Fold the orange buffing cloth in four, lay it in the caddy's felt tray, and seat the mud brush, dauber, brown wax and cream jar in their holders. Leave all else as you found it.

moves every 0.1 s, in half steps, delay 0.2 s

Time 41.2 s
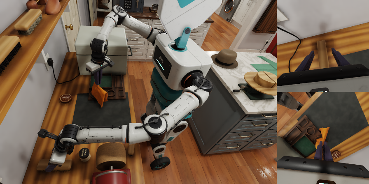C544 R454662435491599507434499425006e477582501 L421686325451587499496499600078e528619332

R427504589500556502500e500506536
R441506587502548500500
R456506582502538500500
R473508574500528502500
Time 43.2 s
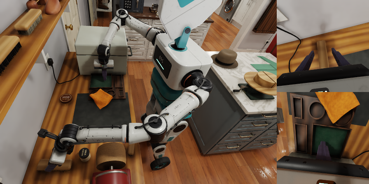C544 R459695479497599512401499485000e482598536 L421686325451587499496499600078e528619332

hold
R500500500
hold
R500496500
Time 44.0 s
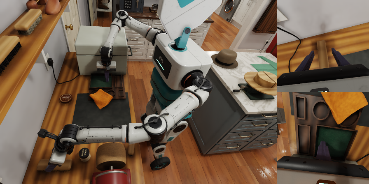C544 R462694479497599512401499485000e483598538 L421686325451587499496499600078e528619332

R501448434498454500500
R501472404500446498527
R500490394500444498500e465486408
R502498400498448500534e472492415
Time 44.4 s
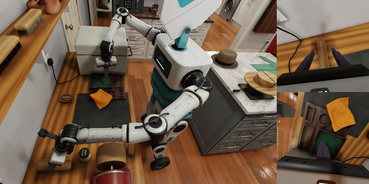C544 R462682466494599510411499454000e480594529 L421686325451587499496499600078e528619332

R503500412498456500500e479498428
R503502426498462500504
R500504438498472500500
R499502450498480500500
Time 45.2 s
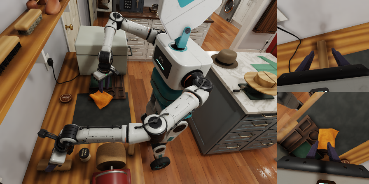C544 R463682440492600506439500421038e474594507 L421687325451587499496499600078e528619332

hold
R507524513514502481505
R514548525524502464504
R512558521522502464500
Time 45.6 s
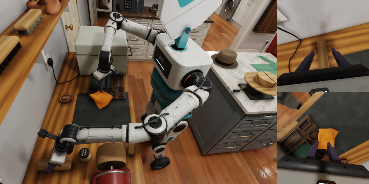C544 R463683440494600506439501420038e474594507 L421686325451587499496499600078e528619332

R509554513515502475500
R506544505509500489500
R502532500502500498492
R500518498500500502500
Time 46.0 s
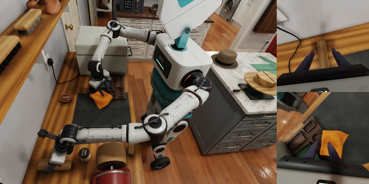C544 R465695444517596521442527423042e471605497 L421686325451587499496499600078e528619332

R500506500500500502492
hold
R500500500500500500492
hold
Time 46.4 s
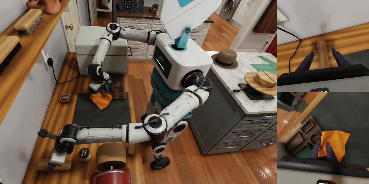C544 R465698444516596521442527423026e471606496 L421686325451587499496499600078e528619332

R500500500500500500492
hold
R500500500500500500495
R498500500500500500495
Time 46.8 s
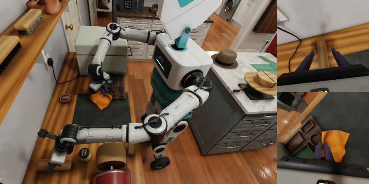C544 R465698444516596522442527423011e471606496 L421686325451587499496499600078e528619332

hold
R500498500
R500494500
R498488498
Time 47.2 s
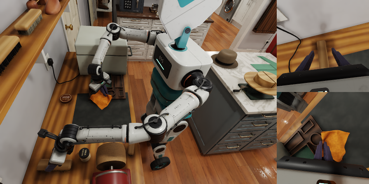C544 R465698444517596522442527423007e471606496 L421686325451587499496499600078e528619332

R496482496
R495474493
R493468491
R495478493
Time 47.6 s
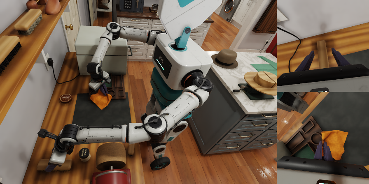C544 R464694443516596522442527423007e472605496 L421686325451587499496499600078e528619332

hold
R500500500
hold
R500496500
R496474496
R493450491e505472494
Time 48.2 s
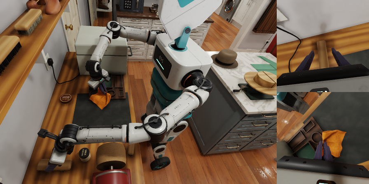C544 R464691442517596522442527423007e472603495 L421686325451587499496499600078e528619332

R489428485498504502500e507460493
R488416481498508504500 L500500500
R483414486497518506500
R476422496497528510500
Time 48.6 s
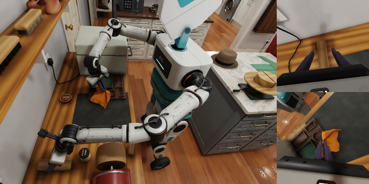C544 R462678440516597520440526424007e473596495 L421687325451587499496499600078e528619332

R458438516495534512500
R440456536497536514500
R430478553497536514500
R430496559499536514500
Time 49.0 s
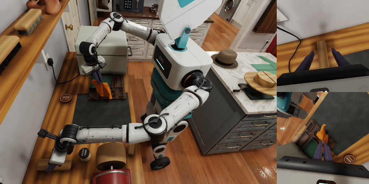C544 R457664439513598515426520436007e475590498 L421686325451587499496499600078e528619332

R432502562498538516500e506494543
R434502562500536516500
R443502567501534514500
R453506572503532514500
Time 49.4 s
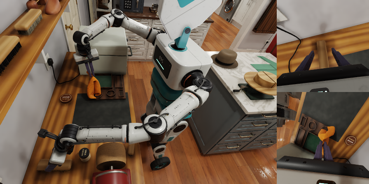C544 R441662451506599511409510459007e476588508 L420687325451587499496499600078e528619332

R465508571503524510500
R480510564501516508500
R491510551502508504500
R496508540
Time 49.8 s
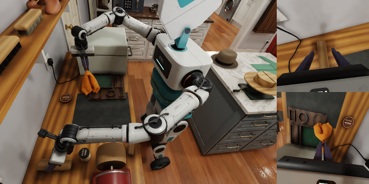C544 R430663468499599511402501483007e478589520 L421686325451587499496499600078e528619332

R498506522
R499502508
hold
hold
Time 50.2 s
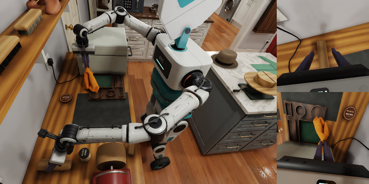C544 R429665475498599512401499485007e479590524 L421686325451587499496499600078e528619332

hold
hold
hold
hold
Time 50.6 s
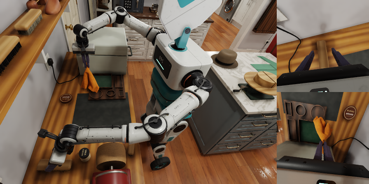C544 R429665475498599512401499485007e479590524 L421686325451587499496499600078e528619332

hold
hold
hold
hold
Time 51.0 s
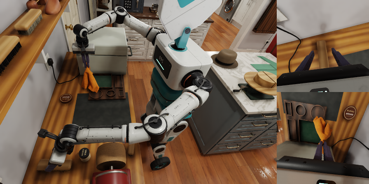C544 R429665475498599512401499485007e479590524 L421686325451587499496499600078e528619332

hold
hold
hold
hold
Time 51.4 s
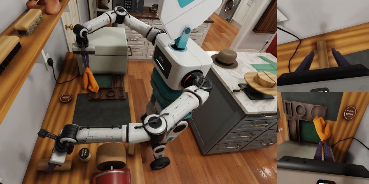C544 R429665475498599512401499485007e479590523 L421686325451587499496499600078e528619332

hold
hold
hold
hold
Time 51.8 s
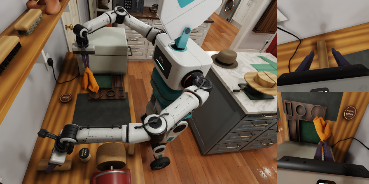C544 R429665475498599512401499485007e479590523 L421686325451587499496499600078e528619332

hold
hold
R505482488
R511462475
R514442461e504468476
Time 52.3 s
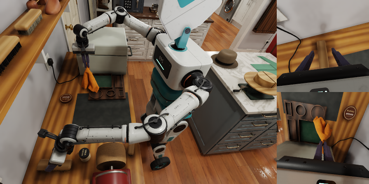C544 R430665475498599512401500485007e479589523 L421686325451587499496499600078e528619332

R517432453e505462468
R523428446496494500500
R530432437494488499500
R537444427492482497500
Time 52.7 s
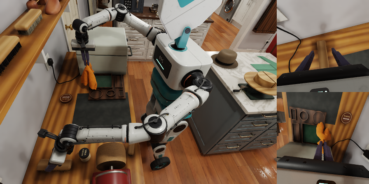C544 R432653468497599512401499485007e479584519 L421686325451587499496499600078e528619332

R542460418492478497500
R546478416490478497500
R552490417490478497500
R555500415488476495500e500494464
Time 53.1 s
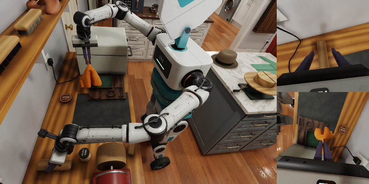C544 R440641452497600506404499472007e480579511 L421687325451587499496499600078e528619332

R553504411488474495500
R551504413488474495500
R553504415489474493500
R554506417489474493500
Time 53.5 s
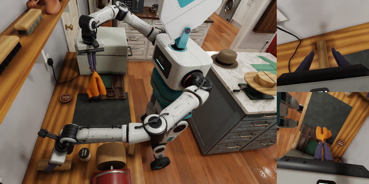C544 R453640431500600497412499453007e479578501 L421687325451587499496499600078e528619332

R554506417491474493500
R556508417491474493500
R558510417491476493500e504508444
R558512419491478493500
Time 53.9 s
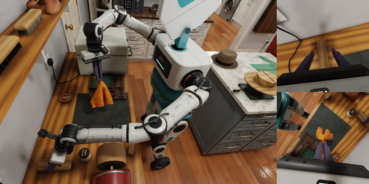C544 R464641415506599492421500439007e479580492 L421686325451587499496499600078e528619332

R558514419493478493500
R554514425493482493500
R547510432494486495500
R538506443496490498500
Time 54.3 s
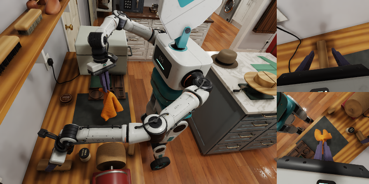C544 R478644395514598488435500424007e481584475 L421686325451587499496499600078e528619332

R531506453498494498500
R524504462
R517504474498500500500
R507502487
